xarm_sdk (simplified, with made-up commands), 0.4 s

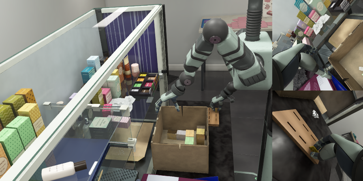R 203 -316 38, 0 -8 -100, 100 2 0, 17, tips 13 24 105, 18 54 105, 4 54 106, -10 54 102. L 436 224 368, 1 1 -100, -100 -1 -1, 81, tips 13 10 103, 18 -89 104, 3 -89 105, -11 -90 102. Base. Camera 221 1354 1093, 27 -84 -46, -96 -25 -11
right.set_servo_cartesian([203.4, -315.8, 37.5, -179.8, 4.4, 91.3])
right.set_gripper_position(179)
right.move_thumb(13.0, 24.4, 104.5)
right.move_index(18.0, 54.0, 105.3)
right.move_middle(3.6, 53.9, 105.6)
right.move_ring(-10.3, 54.2, 102.2)
left.set_servo_cartesian([436.4, 224.2, 368.4, -179.6, 0.3, -89.5])
left.set_gripper_position(850)
left.move_thumb(12.6, 10.3, 103.3)
left.move_index(17.8, -89.0, 104.3)
left.move_middle(3.4, -89.5, 105.3)
left.move_ring(-10.6, -90.1, 102.1)
base.move(0.0, 0.0, 0.0)

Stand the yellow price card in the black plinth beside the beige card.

right.set_servo_cartesian([203.2, -315.6, 33.6, -179.8, 4.5, 91.3])
right.set_gripper_position(97)
right.move_thumb(13.0, 28.9, 104.5)
right.move_index(18.0, 49.5, 105.3)
right.move_middle(3.6, 48.9, 105.6)
right.move_ring(-10.3, 49.7, 102.2)
left.set_servo_cartesian([436.2, 224.2, 368.4, -179.6, 0.3, -89.5])
base.move(0.2, -0.2, 0.0)
